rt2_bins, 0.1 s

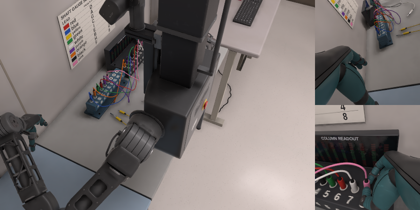R 457 -578 71, 0 64 -77, 100 1 1, 2, tips 18 34 107, 19 57 108, 7 45 63, -10 43 55. L 445 286 226, 0 0 -100, -34 94 0, 96, tips 15 12 123, 21 -106 124, 4 -106 125, -13 -107 122. Base. Camera -211 666 1148, 26 -60 -76, -90 -43 3

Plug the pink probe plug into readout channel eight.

0 128 128 126 128 128 128 255 128 130 127 128 127 127 128 128 128 128 128 128 128 128 128 128 128 128 0 128 128 128 128 128 128 128 128 128 128 128 128 128 128 128
